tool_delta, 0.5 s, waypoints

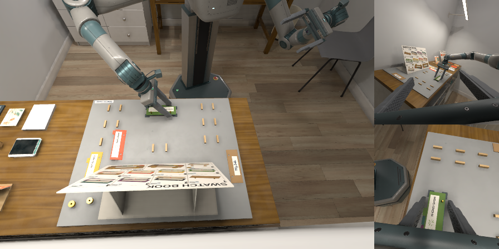R -74 689 501, 49 87 3, 5 1 -100, 61. L 449 438 704, -88 7 -47, -46 -39 80, 128. Base. Camera 722, 2 86 52, 100 -2 0

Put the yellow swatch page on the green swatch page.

R503511462496497509500 L500500500500500500500 B500500500
